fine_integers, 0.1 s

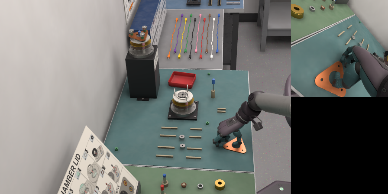R 360 149 1, 0 0 -100, 95 31 0, 23, tips 17 21 107, 17 73 107, 6 44 74, -10 41 66, -21 39 59. Base. Camera 308 1378 1180, 23 -77 -60, -97 -23 -8
35952,14909,81,18496,25348,53,2303,1691,2056,10672,1679,7344,10735,624,4374,7401,-1030,4059,6592,-2139,3896,5937,0,0,0

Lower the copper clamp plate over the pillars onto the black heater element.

35912,14945,-61,18498,25346,56,2332,1710,1974,10730,1676,7350,10729,622,4374,7411,-1034,4060,6606,-2060,3908,5968,-14,0,0
